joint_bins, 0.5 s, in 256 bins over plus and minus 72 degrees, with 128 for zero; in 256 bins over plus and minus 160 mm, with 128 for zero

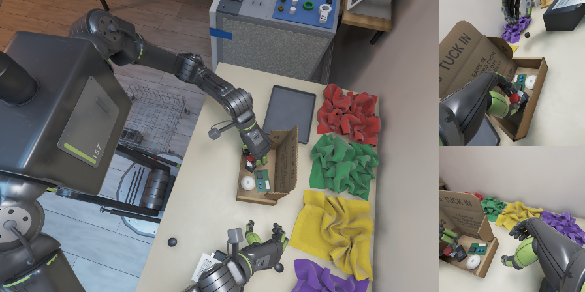R joints 40 46 -42 105 60 -54 53, 529 -132 953, -2 61 -79, 100 3 -1, 51, tips 16 14 125, 21 79 125, 4 80 125, -12 80 122, -27 82 110. L joints 31 27 -36 110 39 -80 8, 473 87 884, -1 -1 -100, -79 62 0, 19, tips 15 -31 124, 24 -64 125, 6 -65 125, -10 -43 56, -22 -41 51. Torso joints 444. Base. Camera 423 -176 1615, -8 36 -93, 98 18 -1

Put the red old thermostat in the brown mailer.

128 128 128 128 128 128 128 135 128 128 128 128 128 128 128 128 128 128 128 128 128 128 128 124 126 126 119 124 139 123 10 127 128 128 128 128 128 129 128 128 128 128 127 128 128 128 128 128 128 128
